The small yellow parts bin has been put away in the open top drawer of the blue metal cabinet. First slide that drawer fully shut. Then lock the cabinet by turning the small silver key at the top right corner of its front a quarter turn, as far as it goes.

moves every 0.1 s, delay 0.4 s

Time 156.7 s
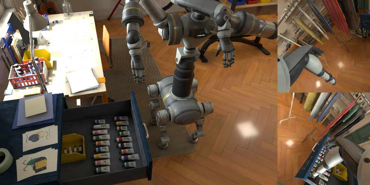C544 R496694481499600500525500403081t513490603i518589604m503590605r489590602l476588586e487608569 L600671488499600500475500597081t513510603i518411604m503411605r489410602l476412586e670649525

hold
R501500499
R503500496498499500500
R506500491496497501500
R510500485493495502500
R515501479490494503500e501501485
R518501475488493504500e502500481
R520501471486493506500
R521501470484493507500
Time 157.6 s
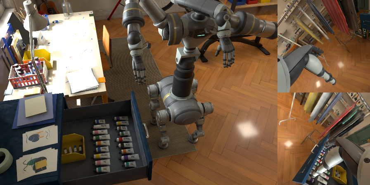C544 R499694476498600494529495404081t513490603i518589604m503590605r489590602l476588586e487608566 L600671488499600500475500597081t513510603i518411604m503411605r489410602l476412586e670649525

R521501469483495507500e497508475
R520501469483497509500e497510474
R517503472484499511500e497512473
R514504476485502513500e497513472
R509504480486505515500e496515472
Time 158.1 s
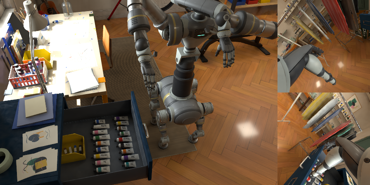C544 R510694460490594466542473413081t513490603i518589604m503590605r489590602l476588586e487610554 L600671488499600500475500597081t513510603i518411604m503411605r489410602l476412586e670649525

R503506485489507516500e496517473
R499509491492509517500e497518475
R495510497495511519500e497519476
R492510503498513520500e497519478
R489510508501513519500e497518481
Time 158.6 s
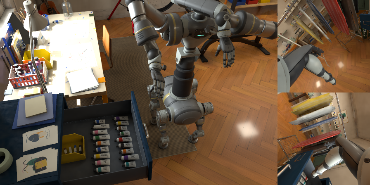C544 R515696446462574444546463419081t513490603i518589604m503590605r489590602l476588586e486617538 L600671488499600500475500597081t513510603i518411604m503411605r489410602l476412586e670649525

R487511512505513519500e497518483
R488510515507513518500e497515486
R489508517508511516500e498515488
R490507516508510514500e498513490
R492505515507508512500e499510492
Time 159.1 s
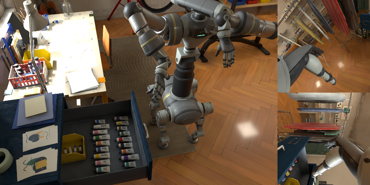C544 R509701449429555456538477410081t513490603i518589604m503590605r489590602l476588586e485628527 L600671488499600500475500597081t513510603i518411604m503411605r489410602l476412586e670649525

R494504512506506509500e499509494
R496502508505505506500e499506496
R497501506503503504500e500504497
hold
hold
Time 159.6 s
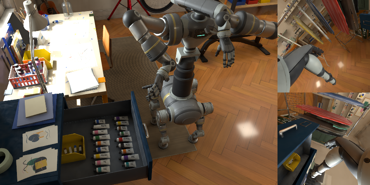C544 R503704458411539476525498403081t513490603i518589604m503590605r489590602l476588586e484634522 L600671487499600500475500597081t513510603i518411604m503411605r489410602l476412586e670649525

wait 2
R500503499501500500500 L500503499
R500511499e500509495 L501510498501500500500e501511493
R501520498501500500500e498519492 L501520496e502521486
R501527496e496526490 L501527495501500500500e502526482
R500528497501500500500e495527489 L500528496501500500500e502527481
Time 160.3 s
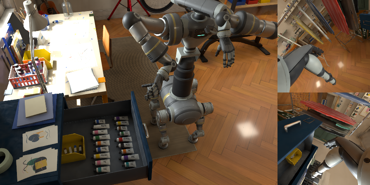C544 R503704460409537479522501403081t513490603i518589604m503590605r489590602l476588586e484635521 L600671488499600500475500597081t513510603i518411604m503411605r489410602l476412586e670649525

R500524501e495525491 L499524500e501526482
R500518501e495521493 L500518502e501520484
R500516500e495520494 L500517500e501519483
R500518500e495522495 L501522496502500501500e501524481
R500521499e495524493 L502533489505500501500e503534479
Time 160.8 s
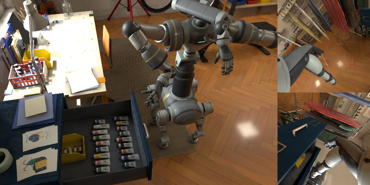C544 R503718459409537480523504403081t513490603i518589604m503590605r489590602l476588586e482648516 L601685486499600502476498597081t513510603i518411604m503411605r489410602l476412586e671663515

R501526497502500501500e498525488 L504538485507500501500e504538479
R501527495504500502500e501523486 L503533487506500501500e503534480
R501517496503500501500e501514491 L502518493503500501500e501521485
hold
hold
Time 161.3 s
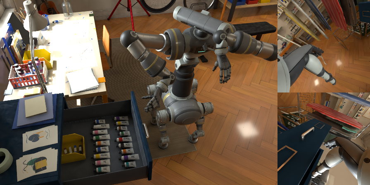C544 R503730458409537481523505403081t513490603i518589604m503590605r489590602l476588586e480661511 L602700482497600509476491597081t513510603i518411604m503411605r489410602l476412586e672679505

R499500502
L500504498
hold
R500502499
R500505499
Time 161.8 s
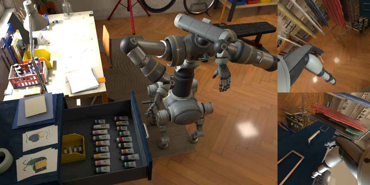C544 R503733458409537481523507403081t513490603i518589604m503590605r489590602l476588586e480664510 L602704481497599510476489596081t513510603i518411604m503411605r489410602l476412586e673684501

R500508497499500501500
R499509495498500501500
R498509495
R496508495498500500500
R495508495498500501500
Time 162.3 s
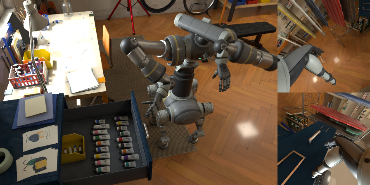C544 R503736457409536482523507403081t513490603i518589604m503590605r489590602l476588586e481666507 L602705481496599511476489596081t513510603i518411604m503411605r489410602l476412586e673685501

R495508496498500501500
R494505496498500500500
R492503496498500500500
R492502497
R494501498499500501500
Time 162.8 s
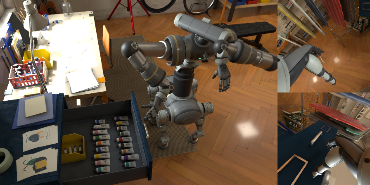C544 R501740454408534480522504403081t513490603i518589604m503590605r489590602l476588586e481669504 L602705480496599511476488596081t513510603i518411604m503411605r489410602l476412586e673685501

R493501498
R490501498
R485501497
R483502496e496498508
R482502495e498496507
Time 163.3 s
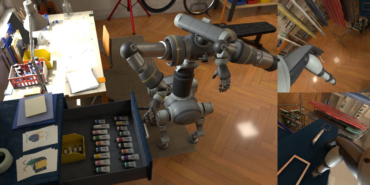C544 R498741452408533479523501403081t513490603i518589604m503590605r490590602l476588586e480670506 L602705480496599511476488596081t513510603i518411604m503411605r489410602l476412586e673685501

R481501496500501501500r499499501e497497508
R479501496r498499501
R478500495
R476500495500502501500
R476500495
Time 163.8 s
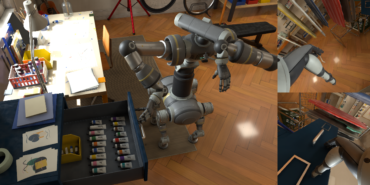C544 R490741451408532478523501403081t513490603i518589604m504590605r490591602l476588586e477669510 L602705481496599511476488596081t513510603i518411604m503411605r489410602l476412586e673685501

R475500495
R474500495500501501500r498498500e501493505
R474500494e501494504
R474501494e500496504
R474501495
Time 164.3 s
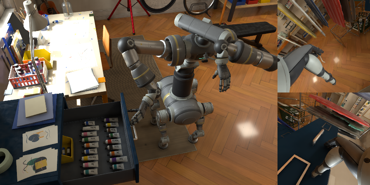C544 R480742448407530479523502403081t513490603i518589604m503590605r490591602l476588586e475667515 L602705480496599511476488596081t513510603i518411604m503411605r489410602l476412586e673685501

R473499495500501501500
R474499495
R475499495499502501500
R476499496
R475500496m499499501e500499501
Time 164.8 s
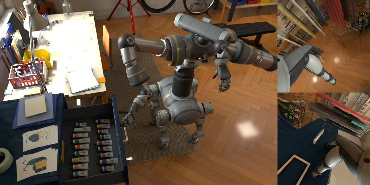C544 R467742445407529478523502403081t513490603i518589604m503590605r489590602l476588586e475664518 L602705480496599511476488596081t513510603i518411604m503411605r489410602l476412586e673685501

R475500496499501501500r499498501e501499499
R475500495m498499501e499502501
R475500495500501501500r499497501
R475500495m498498500
R475500496r500498501
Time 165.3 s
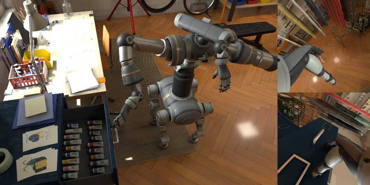C544 R454741442406527478523502403081t513490603i518589604m504591605r489591602l476588586e475664519 L602705481496599511476488596081t513510603i518411604m503411605r489410602l476412586e673685501

R475499496499502501500
R474499495
R474499494r500498501e498505498
R475499494499501501500e498505498
R477499494
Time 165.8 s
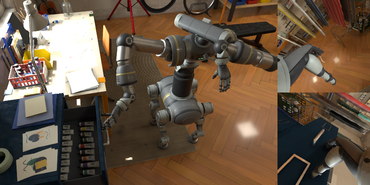C544 R442741440406526478523502403081t513490603i518589604m503590605r489590602l476588586e473666520 L602705481496599511476488596081t513510603i518411604m503411605r489410602l476412586e673685501

R476500495
R475499496500501501500
R474499496r500500499
R474499496m499500501r500500499
R476500496499501501500r500500499
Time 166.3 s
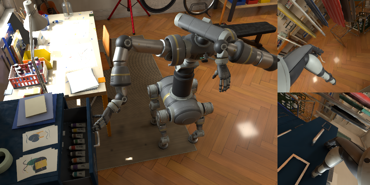C544 R431741437405524478523502403081t513490603i518589604m503589605r490588603l476588586e472669520 L602705481496599511476488596081t513510603i518411604m503411605r489410602l476412586e673685501

R478500496r500501500
R480500496e498509497
R481500496r500501500
R481500496500501501500
R481500496m500499500
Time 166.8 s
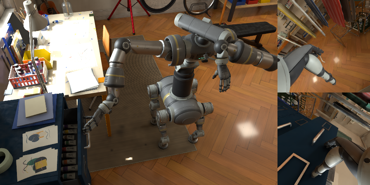C544 R418741434405522478523502403081t513490603i518589604m503590605r490589602l476588586e469675521 L602705480496599511476488596081t513510603i518411604m503411605r489410602l476412586e673685501

R482500496
R484500497
R485500497499501501500
R486500497
R488500498
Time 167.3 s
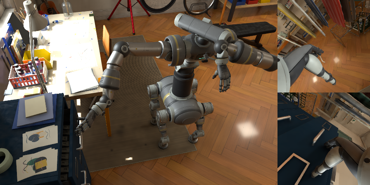C544 R410741432405521478523502403081t513490603i518589604m503589605r489590602l476588586e468680521 L602705481496599511476488596081t513510603i518411604m503411605r489410602l476412586e673685501

R490500499
R491499499m500500501
R492499499
R493500499
Rm499500500
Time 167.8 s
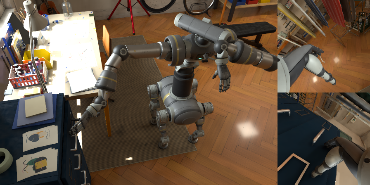C544 R404741430405520478523501403081t513490603i518589604m503589605r489590602l476588586e467685521 L602705480496599511476488596081t513510603i518411604m503411605r489410602l476412586e673685501

R497500499
hold
hold
hold
hold
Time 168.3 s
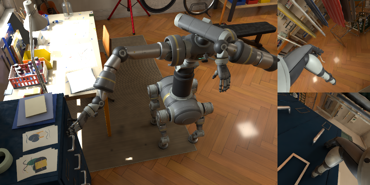C544 R401741430404520478522501403081t513490603i518589604m503590606r489590602l476588586e466687521 L602705480496599511476488596081t513510603i518411604m503411605r489410602l476412586e673685501

hold
R500500500
R499500500
R498500499
R497500499
R497500500
Rm500501500
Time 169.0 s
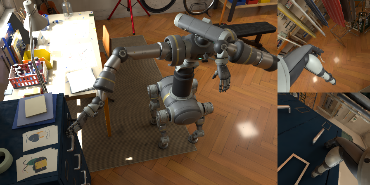C544 R401741430404520479522501402081t513490603i518589604m503589606r489590602l476588586e466687521 L602705480496599511476488596081t513510603i518411604m503411605r489410602l476412586e673685501

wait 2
R499500501t500503501i500497501m500497500r500496500l500498501
R501499503500501501500t500506501i500493501m500493500r500493500l500495503
R504498504t500510501i500490501m500489500r500490500l500493504
R507497506500500501500t500511500i500490500m500488500r500489500l500493503
R509496508500500502500t500511500i500490500m500489500r500489500l501492503
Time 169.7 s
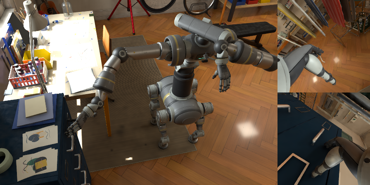C544 R400741430404520478522501403081t513490603i518589604m503589605r489590602l476588586e466688522 L602705480496599511476488596081t513510603i518411604m503411605r489410602l476412586e673685501

R510495510499500502500t500511500i500490500m500489500r500489500l501492502
R510494513499500502500t500511500i500489500m500489500r500489500l500491502e505480500
R510493515499500503500t500512500i500489500m500489500r500489500l500490501
R510493517500501503500t500505500i500499500m500499500r500495500
R509493519500501503500t501516497i500493499m500496499r500495500l500493500 L500500500
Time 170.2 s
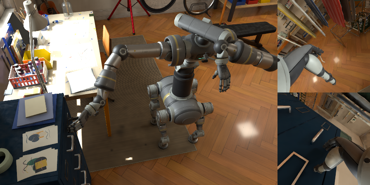C544 R404739434404517478522501402055t513505604i518573606m504573605r490573602l477576591e467681522 L602705480496599511476488596081t513510603i518411604m503411605r489410602l476412586e673685501

R507493521499500503500t500499500i500497500m500498500r500499500l500500499
R506493523499500503500t500501500m500496500r500498500l500498500
R504493525500500504500t500506500i500496500m500498500l500499500
R502493526500500504500t501521495i500490498m500495499
R500494527499500503500t500501500i500499500m500499500e505486505
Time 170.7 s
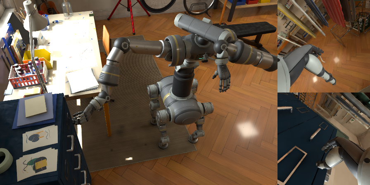C544 R409735444403511478522501402029t513521603i518562605m504563605r490562602l477565592e470670524 L602705480496599511476488596081t513510603i518411604m503411605r489410602l476412586e673685501

R499494528499500503500t499492501i500503500l500499500
R497494528499500503500i500506501
R495494527499501503500
R494495526
R494495524500500502500
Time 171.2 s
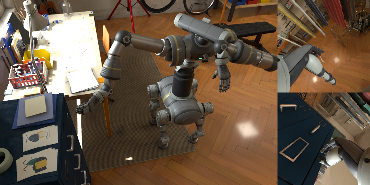C544 R410731459403505478522501402022t513525603i518558605m504560605r490562602l477564592e472662528 L602705480496599511476488596081t513510603i518411604m503411605r489410602l476412586e673685501

R495496521500500502500
R495497518500500502500
R496497512e502497500
R498498507
hold
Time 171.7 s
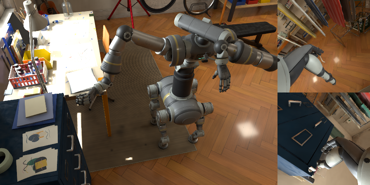C544 R406728472402500478522501402031t512518604i518561605m504561605r490562602l477563592e473658532 L602705480496599511476488596081t513510603i518411604m503411605r489410602l476412586e673685501

hold
R499500500
hold
Rt501502500i500498500m500499500r500498500l500498500
R498500499t501505500i500495500m500495500r500495500l500495500
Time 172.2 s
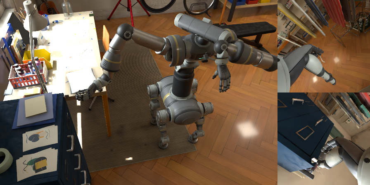C544 R405727476402499478522501402031t512517604i518561605m504561605r490562602l477563592e474657532 L602705480496599511476488596081t513510603i518411604m503411605r489410602l476412586e673685501

R495500499l500495500
R492500498t500505500i500495500m500495500r500495500l500495500
R490499498i500498500m500499500
R488498498t501513497i500493498m500497499
R487498498t500501500i500499500m500499500
R486499498t500505498i500496499m500498499
